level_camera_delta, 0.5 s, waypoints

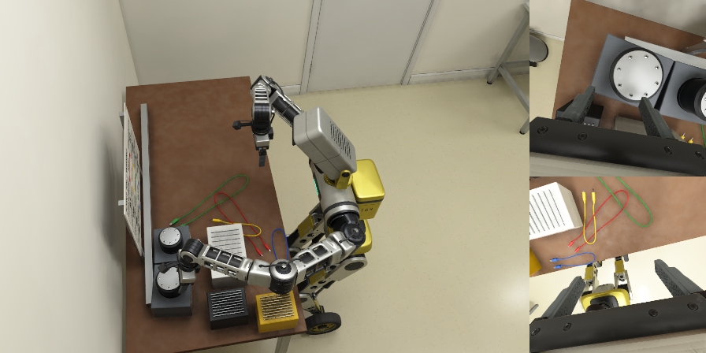R 41 1326 1074, 0 100 0, -16 0 99, 110. L -222 1504 635, -26 96 -6, -20 1 98, 70. Base. Camera 1704, 4 81 58, 100 -5 0

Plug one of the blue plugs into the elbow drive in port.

R500500500 L551512453506502473454 B500500500
